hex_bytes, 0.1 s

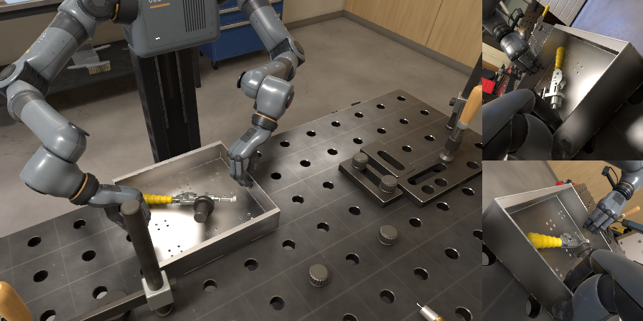R -242 647 491, 16 95 -26, 86 -1 51, 0, tips 17 42 123, 24 55 126, 6 55 126, -13 55 122. L 14 644 644, 15 95 -28, 87 1 50, 0, tips 17 -42 122, 24 -55 126, 6 -56 125, -13 -56 122. Camera 691, 0 67 74, 100 0 0

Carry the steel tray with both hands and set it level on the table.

81480082F801800802FFF80080080080080080080080080080080080080F7FD832801800802FFF800800800800800800800800800800800800
